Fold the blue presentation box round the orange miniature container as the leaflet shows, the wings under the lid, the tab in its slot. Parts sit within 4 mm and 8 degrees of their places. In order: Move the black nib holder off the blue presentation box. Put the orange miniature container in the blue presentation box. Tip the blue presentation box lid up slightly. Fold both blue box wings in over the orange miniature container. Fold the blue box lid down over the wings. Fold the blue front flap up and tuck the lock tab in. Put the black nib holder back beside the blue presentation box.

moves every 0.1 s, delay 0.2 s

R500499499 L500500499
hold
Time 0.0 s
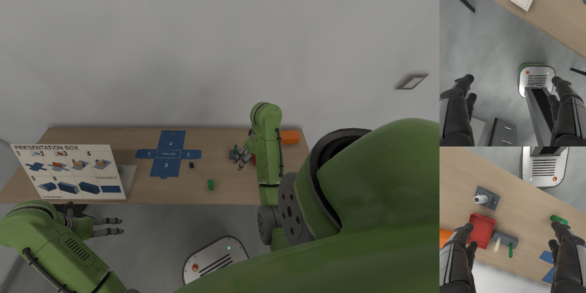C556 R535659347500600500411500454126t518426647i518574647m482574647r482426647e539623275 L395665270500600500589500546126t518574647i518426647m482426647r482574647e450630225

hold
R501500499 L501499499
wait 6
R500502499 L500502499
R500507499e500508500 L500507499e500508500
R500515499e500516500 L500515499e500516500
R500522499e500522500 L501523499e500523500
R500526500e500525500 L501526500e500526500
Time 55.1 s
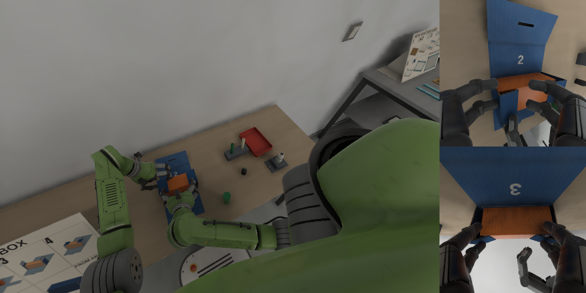C556 R458673316471564571407500462102t518441647i518559647m482558646r482442646e552642269 L438673327538591515585459534044t518530630i518471630m482469631r482530630e443621246

hold
hold
Rm500501500 Lm500502499
R501503500500501499500
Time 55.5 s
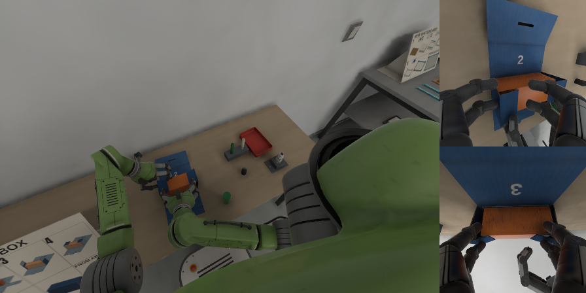C556 R458673316471564571407500462102t518441647i518559647m482558647r482441647e552642269 L438673327538591515585459534044t518530630i518471630m482469631r482530630e443621246

R501503500499501500500 L502499500501500500500
R502502500499501500500 L503499500m500503500
R502502500499501500500m500502500r500501500 L503499500
hold
L502500500
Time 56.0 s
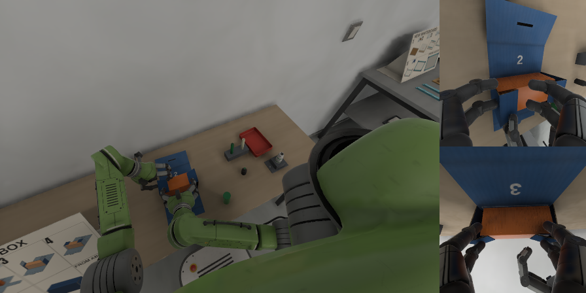C556 R458673316472564571407499464102t518441647i518559647m482558647r482441647e552642269 L439673327538591515585459533044t518530630i518471630m482469631r482530630e443621246

Rr500501500 L502500500m500504499
Lm500505499
Rm500503499r500501499
Rm500504499 L502500500500500500500
Lm500505499
Rm500505499 L501499500m500506499
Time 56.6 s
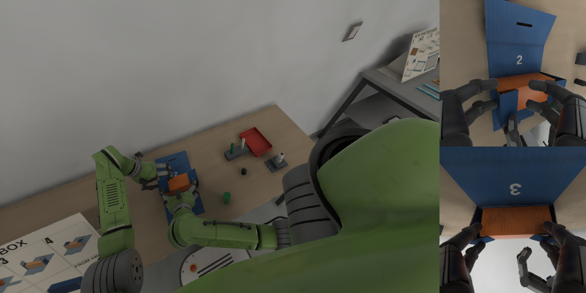C556 R458673316471564571407499464102t518441647i518559647m482557647r482442646e552642269 L439673327538591515585459533044t518530630i518471630m482469631r482530630e443621246

L497500504497500501500
R501502500m500506499 L492500509494500502500
Rr500500501 L493502516490501504500
L498504523486501507500m500503500
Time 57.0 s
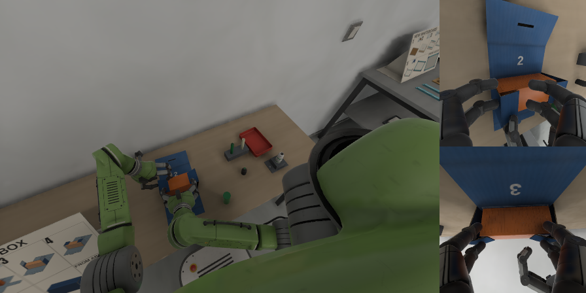C556 R458673317471564571407498464102t518441647i518559647m482558646r482442646e552642269 L437673329537592511586462535044t518530630i518471630m482472630r482530630e441619250

Rr500500501 L506507524483502509500m500502500
L515509520482503510500m500502500
R502502500 L521512513482504510500m500498500
L523512508483504510500m500497500
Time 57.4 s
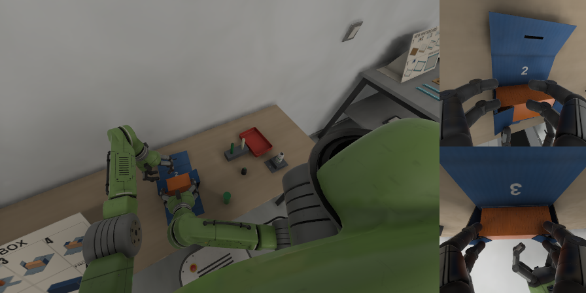C556 R458673316472564571407499464102t518441647i518559647m482563646r482441647e552642269 L439676336527595487590480539044t518530630i518471630m482474630r482530630e440612269

Rm500498501e500499500 L521512502487503509500m500497500e514494531
Rm500497501 L516511498491502506500e512500519
Rm500496501e500501500 L510508495495501503500e507502508
Rm500495501 L505503494
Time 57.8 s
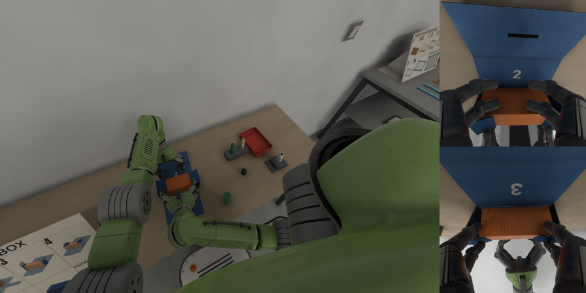C556 R458673316471564571407498464102t518441647i518559647m482564646r482441647e552642268 L446681337515593466593499537044t518530630i518471630m482471630r482530630e445607283

Rm500495501 L502500493
Rm500495501 L502499493
L502499495
Rm500496501
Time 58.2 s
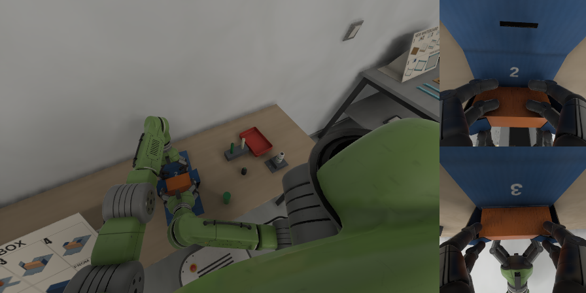C556 R458673316471564571407498464102t518441647i518559647m482560646r482441647e552642269 L448682336514593465593500537044t518530630i518471630m482470630r482530630e446608282

hold
hold
Rr500501500 L502499502502503498500
L504499506504505496500
R501502499500500498500 L507499510506507494500
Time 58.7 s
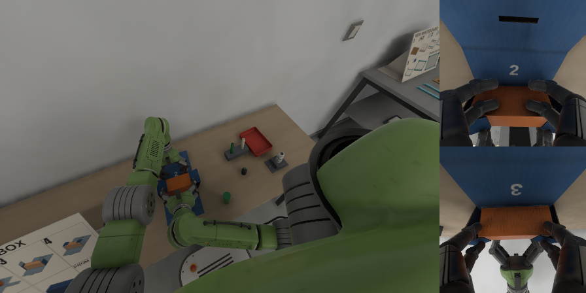C556 R458673316471564571407498464102t518441647i518559647m482558647r482441647e552642268 L449682335514593465593500536044t518530630i518471630m482470630r482530630e446608281

Rm500499500 L510499513508509493500
L517499514509511491500
L523499515511511490500
L526499515512511489500
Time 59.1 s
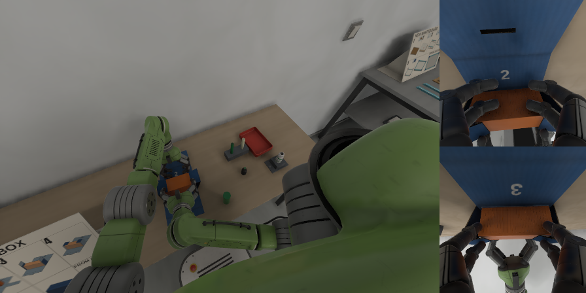C556 R458673316472564571407499464102t518441647i518559647m482558647r482441647e552642269 L452682340518594472596488524044t518530630i518471630m482470630r482530630e447609282

Rm500500501r500500499 L528499514512510489500
Rm500501500 L527499508510509491500
L524500499508508492500
L517499490505505495500
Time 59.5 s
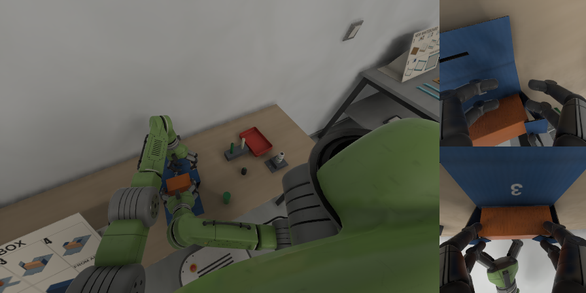C556 R458673316472564571407499464102t518441647i518559647m482558647r482442646e552642269 L464682347529594483596472506044t518530630i518471630m482470630r482530630e449612281

L509499484
L502500486501500499500
R501501499r500499501 L496500492
R501501500500500498500 L493499496
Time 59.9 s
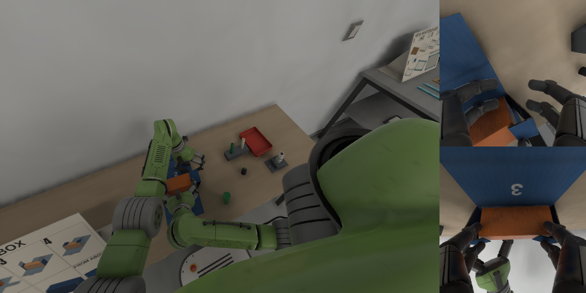C556 R458673316472564571407499464102t518441647i518559647m482558647r482441646e552642269 L470682343533594487594467498044t518530630i518471630m482470630r482530630e450616274

R501501500500500497500 L492498497
R501500499501500496500 L492498496
R501500499501500496500 L492498496
L492498496
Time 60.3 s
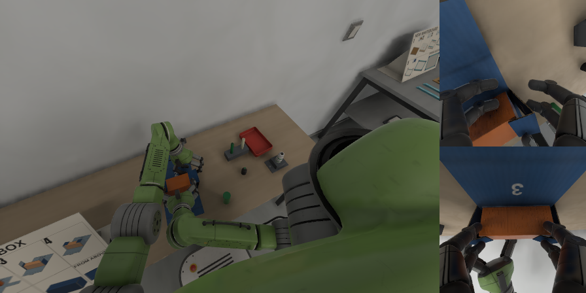C556 R458673316473564572407501464102t518441647i518559647m482559647r482441647e551642269 L467681342533593487594466498044t518530630i518471630m482470630r482531631e449617272

R501501499500500497500r500499500 L493499497
R501502499m500501500
L498500498r500497499
hold
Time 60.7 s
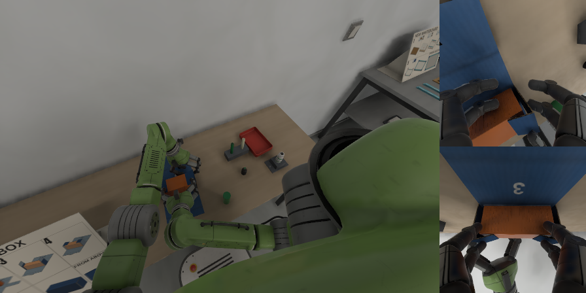C556 R458672316475564573407504464102t518441647i518559647m482559647r482443647e550642269 L465681341533593487594466498044t518530630i518471630m482470630r482532631e448617272

Rr500497499
Rr500496499 Lr500496498
hold
Rr500495499 L500499500500499500500
L501497505499497501500r500496499
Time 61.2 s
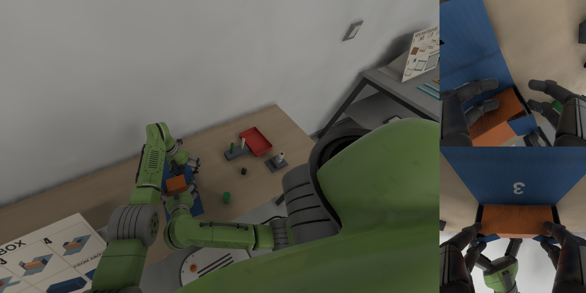C556 R458672316475564573407504464102t518441647i518559647m482559647r482443647e550642269 L464681341533593487594466499044t518530630i518471630m482470630r482531631e448617272

Rr500495499 L501495510499493502500r500496499
Rm500502500 L495492511497483504500
L488490509496474505500
L484489509495469507500r500501500
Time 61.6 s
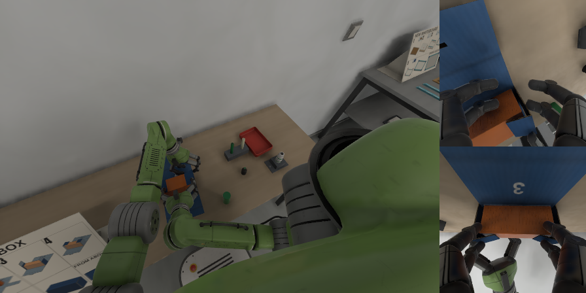C556 R458672316475564573407504464102t518441647i518559647m482559647r482439646e550642269 L464680344532594488595468507044t518530630i518471630m482470630r482528630e448616274

Rr500501501 L483490509494466508500r500502501
Rr500502501 L483491511493465508500
Rr500503501 L484493512493465508500
Rr500504501 L485494513494465508500
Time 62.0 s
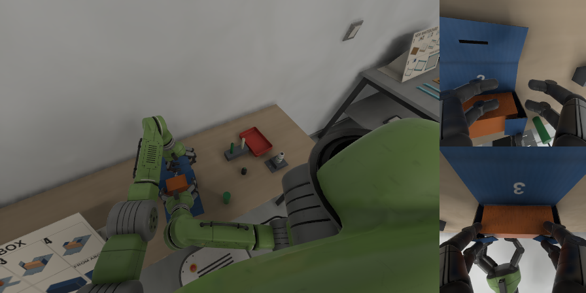C556 R458672316475564573407504464102t518441647i518559647m482559647r482437646e550642269 L458676348527596494584480551044t518530630i518471630m482470630r482529630e447615275

L486496513494465509500
Rr500504501 L486498513494465509500
Rr500504500 L487499513494466508500
L487500513494465508500
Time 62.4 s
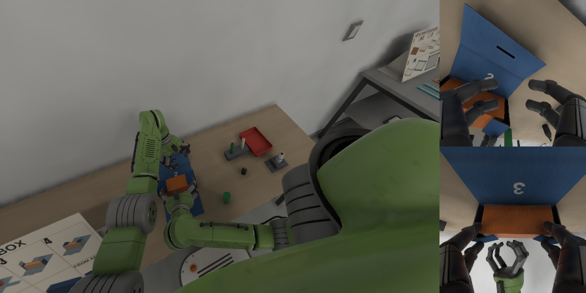C556 R458672316475564573407504464102t518441647i518559647m482559647r482439647e550642269 L451674354518598496549495587044t518530630i518471630m482470630r482529631e446613280

Rr500503500 L487502513494465508500
L487507511494467508500
L488513509494470507500
L492520506496477506500
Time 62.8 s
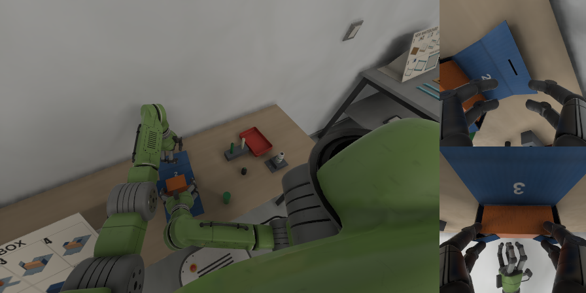C556 R458672316475564573407504464102t518441647i518559647m482559647r482442646e550642269 L445675359509599493500507600044t518530630i518471630m482470630r482529631e446610288

Rr500500501 L496524503498484504500
L500525500499490503500
Rm500501499 L500520499500494502500
Rr500501500 L500512499500497501500e500496503
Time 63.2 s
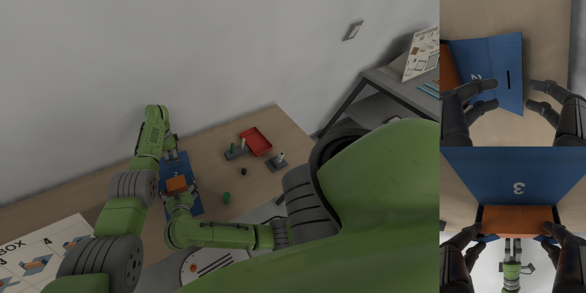C556 R458672316475564573407504464102t518441647i518559647m482559647r482442647e550642269 L442684361505599488470513594044t518530630i518471630m482470630r482529631e445608293

hold
hold
hold
Rm500500501r500501500 L502499493499500499500
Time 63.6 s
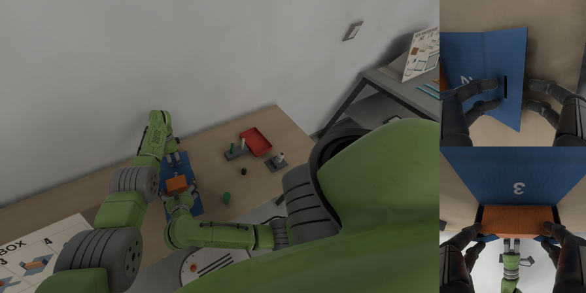C556 R458673316475564573407504464102t518441647i518559647m482559646r482441647e550642269 L442689361504599488466513593044t518530630i518471630m482470630r482529631e446607294

L505500485497500498500
L507499480494500498500
L508495480493500498500
L507483483495500498500
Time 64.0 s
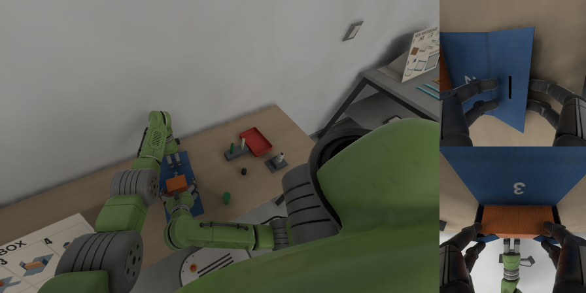C556 R458673316475564573407504464102t518441647i518559647m482559646r482441647e550642269 L444689357506599485466516593044t518530630i518471630m482470630r482529631e446610291

L506472484
L506463482
L508461476
Rr500500499 L510464469
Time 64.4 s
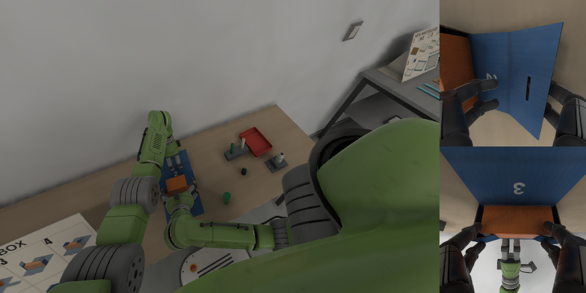C556 R458673316475564573407504464102t518441647i518559647m482559647r482441647e550642269 L447680351508598481466521592044t518530630i518471630m482470630r482530631e447611285

L512470464498500500500
L514478461497500500500
Rr500500501e499501500 L515486461496500499500e505490470
Rr500500501e499502500 L513493463496501499500t500499500e504487473
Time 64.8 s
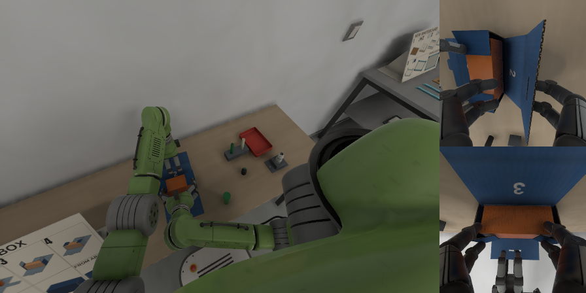C556 R458673316475564573407504464102t518441647i518559647m482559647r482441646e550642269 L451667338508598481466521592044t518531630i518470630m482470630r482530631e450611271

Re499502500 L512499467496501499500t500499501e503490476
L509503475496500499500
L506504482496500499500t500499501
L503505489497500499500
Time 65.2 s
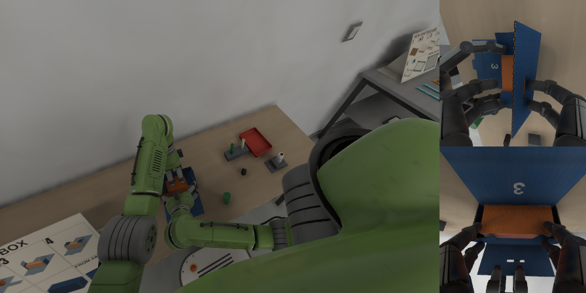C556 R458673316475564573407504464102t518441647i518559647m482559647r482440646e550643269 L457665324509597477467524591044t518530631i518470630m482470630r482530631e451609261

L502506493
R501501499499500501500r500502501 L501505495
R502499498498501502500 L501505496t500498499
R502497496 L500504497
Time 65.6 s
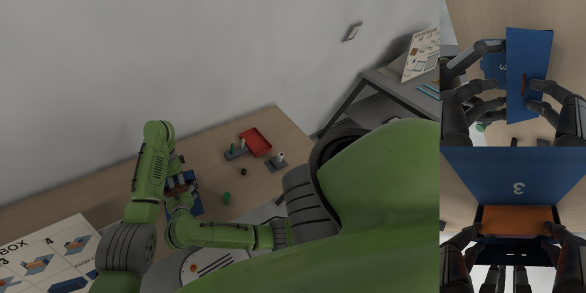C556 R458673316475564573407504464102t518441647i518559647m482559647r482440646e550643269 L458667320509596475467527590044t518531631i518471630m482470630r482530631e451610259

R503496493 L500503497500500500500
R505496485r500501500 L501504497502500501500r500501501
R508496477 L501507497504500501500
R511497469 L501509496506500502500t500501500
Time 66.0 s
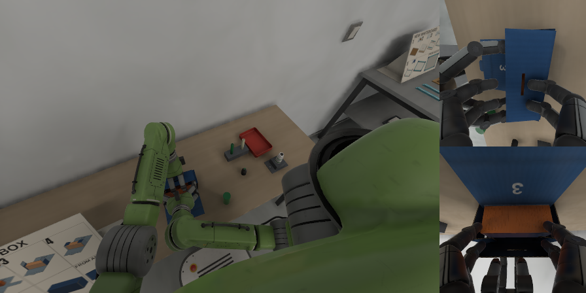C556 R459672314474565572406502465102t518441647i518559647m482559647r482442647e552643269 L458668319509596475467527590043t518529630i518470630m482470630r482529630e452611257

R511498467r500499500 L500510497507500503500
R507499478 L500507498505500502500r500502501
R503499492 Lt500501501
R501500499
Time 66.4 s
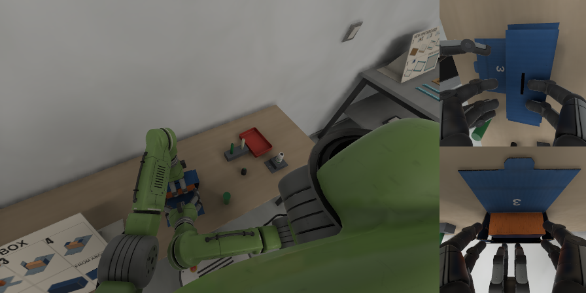C556 R463671302474565572406502465102t518441647i518559647m482559647r482442647e554642273 L458671319506598483466518592043t518529630i518470630m482470630r482529630e452615253

Lt500501501
Rt500503500i500498500m500498500r500501500 L499502499499501501500t500502501r500502502
R501501499499496497500t500508500i500493500m500492500r500507500 L498502500499507505500r500503502
R503502499498490494500t500511500i500489500m500488500r500510500 L495503500498515509500t500502501
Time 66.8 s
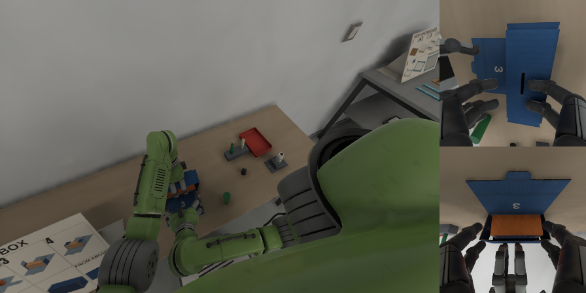C556 R463671301474565572406502465102t518441647i518559647m482559647r482441647e554642273 L458671319506599484466517593042t518529630i518471630m482470630r482529630e452616252

R506503499497484490500t500509500i500489500m500488500r500510500 L493503501498525510500t500502501
R507504500496480487500t500506500i500489497m500488496r500510498 L491503502499532508500t500500501r500504503
R507505500496477485500t500504500i500489491m500488490r500511493 L491503503500534505500t500499500
R507505499495476484500t500504498i500488486m500487485r500512488 L491504504501535502500
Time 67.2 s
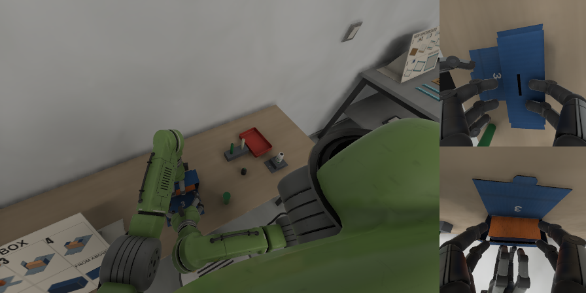C556 R465673301470570565414510450079t518452647i518548647m482547647r482452647e559640272 L456671320491598484490515598045t518531631i518471630m482470630r482529629e454613253

R507506498495475483500t500506494i500489487m500490488r500512486 L491504505501535500500r500504504e499507493
R506506498496475483500t500508490i500496493m500497493r500503493 L492504506501535499500r500504504
R506506499496475484500t500510488i500497497m500498498r500503495 L493504507501534500500r500504504
R507506499495475484500t500510494i500497499m500497499r500502499 L493504508501534499500r500504504e498507495
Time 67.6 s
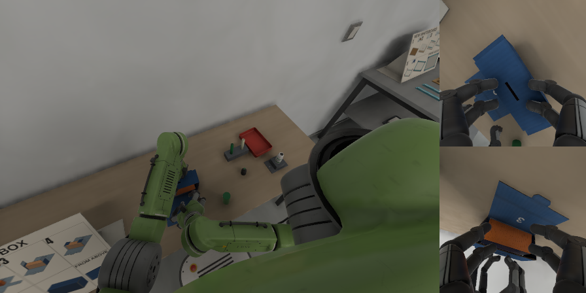C556 R468675301468581549441523422056t518459643i518532632m482531632r482468634e563638269 L452671323484598493538513592044t518530631i518470630m482470630r482530630e454614250

R506507499495475483500t500509501i500488495m500488496r500513495e497499494 L494505508501535498500e497508496
R506508499496475483500t500497502i500499500m500499500r500501499 L496505509500534497500
R505510500495475483500t500498495m500503501 L497506508500530495500r500503504
R505512499495475483500t500500494r500495501 L498507507499525493500
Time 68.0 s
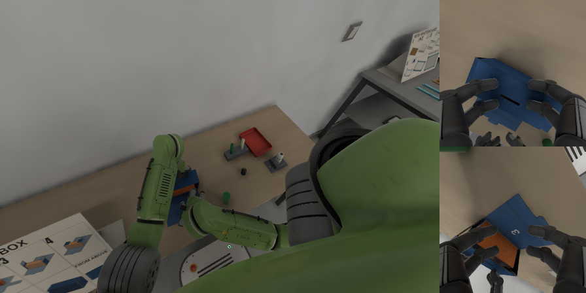C556 R471679300474591533479528406038t518471636i518525629m482524629r482474630e560637265 L450671327486599503577509563044t518530631i518470630m482470630r482531630e452615249

R505516499496477484500 L498506505499517490500
R505519499496479485500 L498505503500508488500r500502504
R503517499497484489500i500501500 L496503501501499487500
R502512499498489492500 L496502501503494486500m500499501
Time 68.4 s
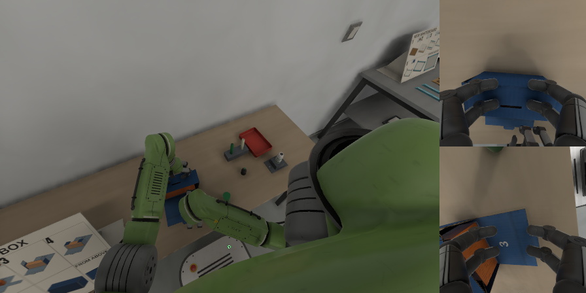C556 R474685299487597520518522404043t518470631i518529631m482529630r482470630e553637265 L451672330501600504593498537044t518530631i518471630m482470630r482531631e450615250

R501506499499494496500 L496501501505491486500m500498502r500501501
R501502499 L496500500506490487500m500497503r500498498
L498501499504493491500m500497504r500497497
Lm500496504
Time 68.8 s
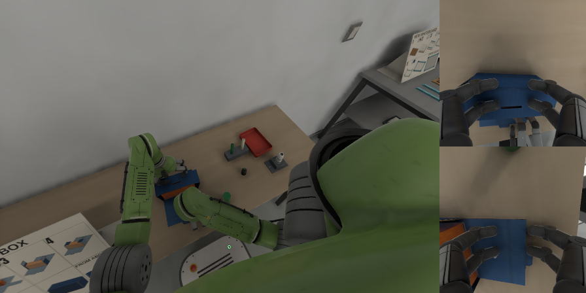C556 R475689299494599516534517407044t518470631i518530631m482530630r482470630e551637265 L450671330519598510587479544044t518530631i518470630m482472628r482533634e448618248

Lm500495504r500499498
Lm500494505
R500500500 L500504499501500500500
R500501500501499500500 Lm500493505
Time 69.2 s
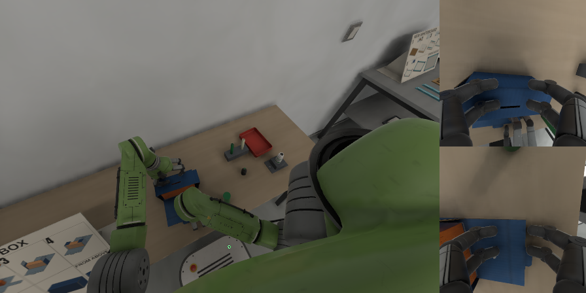C556 R475689299494599516533517407044t518470631i518530631m482530630r482470630e551637265 L450671330524596513584473547044t518530631i518470630m482473629r482530631e447618247

R500502499 L500505500
R500502500 Lm500492505
R499502502 Lm500491505
R498501505
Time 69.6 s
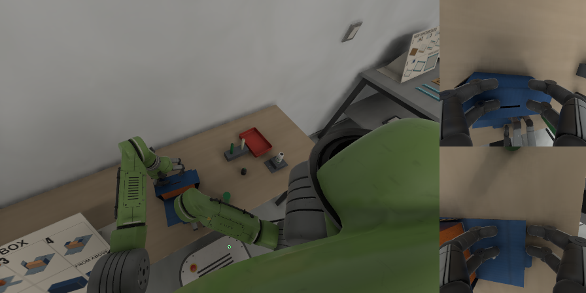C556 R475690299494598517534518408044t518470631i518530631m482530630r482470630e551638266 L449671331523596513584473547044t518530631i518470630m482472629r482530630e447618247

R497501506 Lm500491505
R498499505 Lm500490505
R499496503
R499494502501500500500 Lm500490505
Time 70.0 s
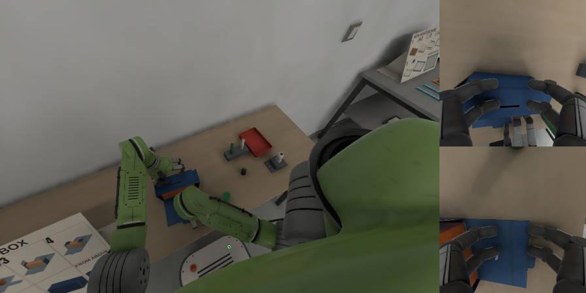C556 R474690301494599516534517408045t518470631i518532631m482532631r482470630e550638266 L449671331523596513584474547044t518530631i518470630m482472630r482530630e447618247

R498492502502500501500i500497500 L500506499m500489505
R498489503503500501500i500497499m500497499
R498485503503500501500
R497483504i500496499m500496499 Lm500489505
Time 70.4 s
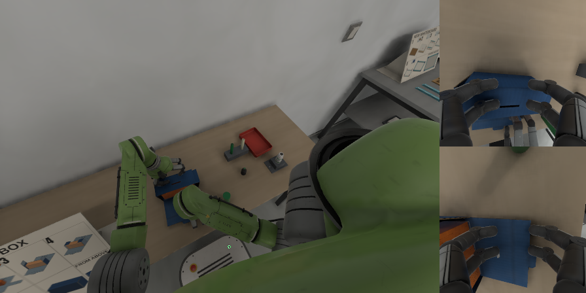C556 R474687301493598518534519408046t518470631i518532631m482533631r482470630e550637266 L449671331523596513584474547044t518530631i518471630m482471630r482530630e447618247

R496482506i500495499m500495499 Lm500489505
R496480508502500501500 Lm500488505
R496479510504500501500i500495498m500494499
R496479510507500502500i500500499m500499500
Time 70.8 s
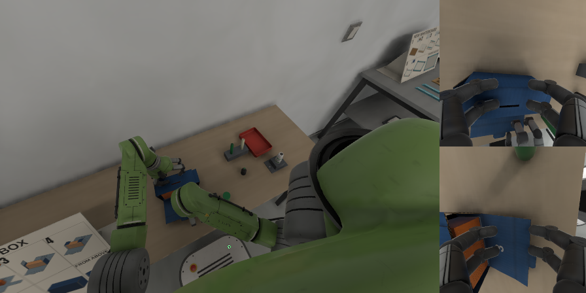C556 R473679303492598520534522409043t518470631i518529631m482529630r482470630e549636266 L449671331523596513584474547044t518530631i518470630m482471630r482530630e447618247

R496480510509500503500i500502500m500502500 Lm500488505
R496481510510500503500i500502501
R496482509509500503500
R499483499 Lm500488505
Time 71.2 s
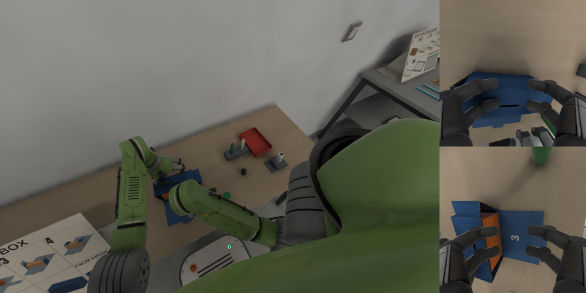C556 R471671308488594531533533412043t518470631i518529630m482529630r482470630e549635266 L450671331523596513584474547044t518530631i518470630m482471630r482530630e447618247

R502484489500500500500
R502489489 Lm500487505
hold
hold
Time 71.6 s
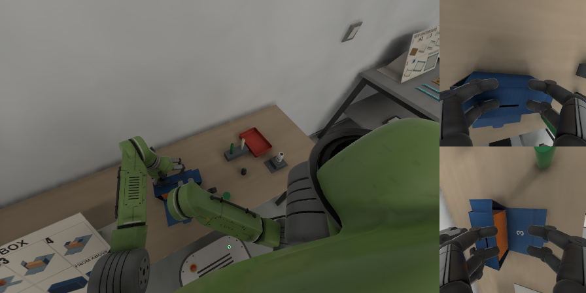C556 R472665306487593534533537413043t518470631i518530631m482530630r482470630e550633267 L450671331523596513584474547044t518530631i518471630m482471630r482530630e447618247

R500501500
R501501501499500500500
R505502507497500501500 L499505499
R510503515494499503500
R516504524490498505500 L498505499m500487505
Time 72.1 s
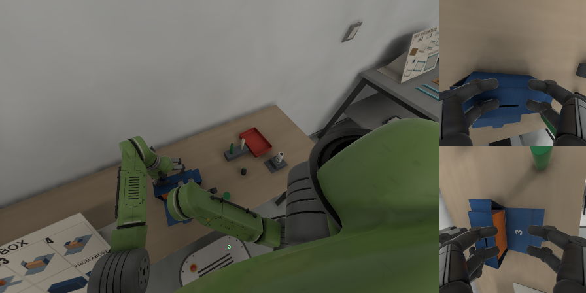C556 R473665306486594532533535412043t518470631i518530631m482530630r482470630e550633266 L450670331523596513584474547044t518530631i518471630m482470631r482530630e447618247

R521505530487497506500
R525506536486497507500
R526509539485497508500
R522514536485498508500 L498505499
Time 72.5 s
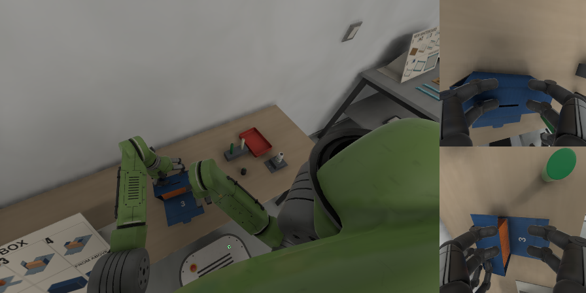C556 R480667318478596515534522409043t518470631i518530631m482530630r482470630e548633261 L449670331523596513584473547044t518530631i518471630m482470631r482530630e447618247

R516518531486499507500
R507521521489499505500
R499521512492500503500 Lm500487504
R494521506494500502500
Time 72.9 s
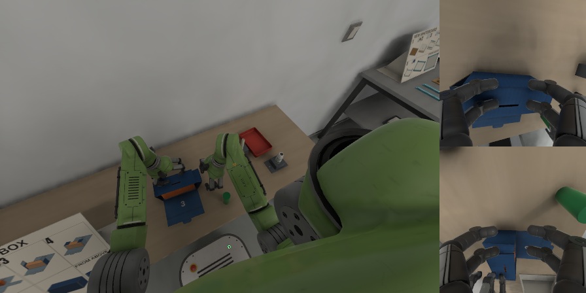C556 R487674330467594493535506407043t518470631i518530631m482530630r482470630e540634267 L450670331523596513584473547044t518530631i518471630m482470631r482530630e447618247

R493519504495500501500
R492510501497500501500
R491500498
R490495495 L499505498
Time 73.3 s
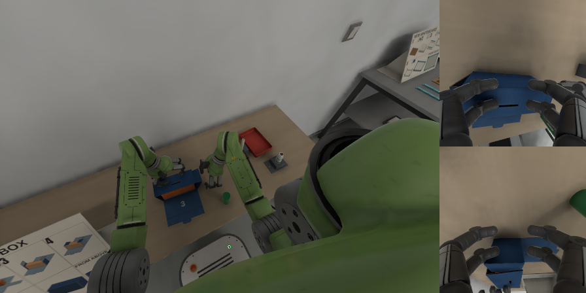C556 R484682332465593486536499407043t518470631i518530631m482530630r482470630e537636272 L450670331523596513584473547044t518530631i518470630m482470631r482530630e447618247

R490494495
R491495496 Lm500488504
R491496497
R491497497
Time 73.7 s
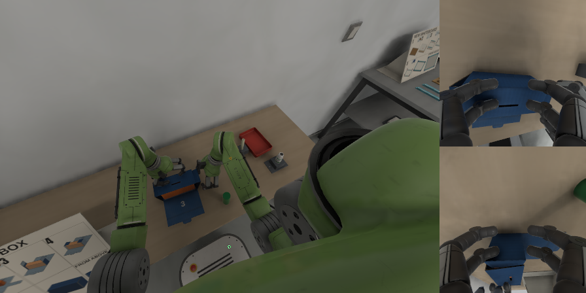C556 R481680330465593486535499406043t518470631i518530631m482530630r482470631e537636272 L450670331523596513584474547044t518530631i518471630m482470631r482530630e447618247

R492497497
R492498496
R492498496 Lm500491503
hold
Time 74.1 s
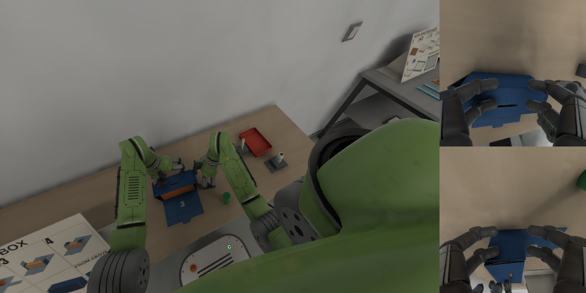C556 R478679330465593486535499406043t518470631i518530631m482530630r482470631e536636273 L449670331523597513584474547044t518530631i518471630m482467631r482530630e447618247

Rr500501500 Lm500493504
Lm500494504
hold
Lm500495505
hold
Lm500496505
L500505498m500496505
L500504498m500496505
